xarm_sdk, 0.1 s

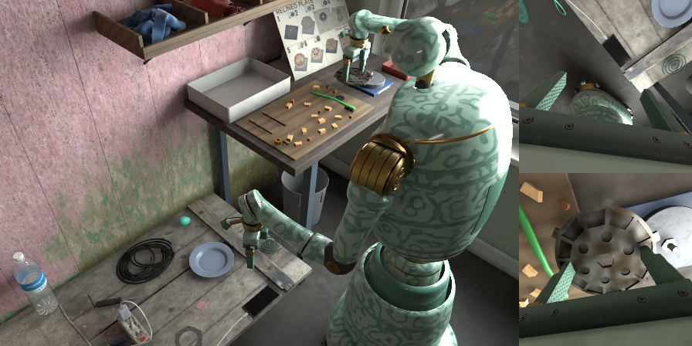R 511 -473 907, 0 1 -100, -14 -99 -1, 97. L 422 292 630, 0 0 -100, 47 -88 0, 110. Base. Camera -139 991 1746, 46 -60 -66, -80 -61 0
right.set_servo_cartesian([510.6, -473.5, 906.8, -179.7, 0.2, -8.3])
right.set_gripper_position(748)
left.set_servo_cartesian([421.7, 291.8, 630.3, -179.9, 0.1, 28.0])
left.set_gripper_position(850)
base.move(0.0, 0.0, 0.0)

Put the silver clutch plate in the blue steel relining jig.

right.set_servo_cartesian([493.4, -524.7, 908.2, -179.9, 0.2, -8.4])
right.set_gripper_position(618)
left.set_servo_cartesian([421.7, 291.9, 630.2, -179.9, 0.1, 28.0])
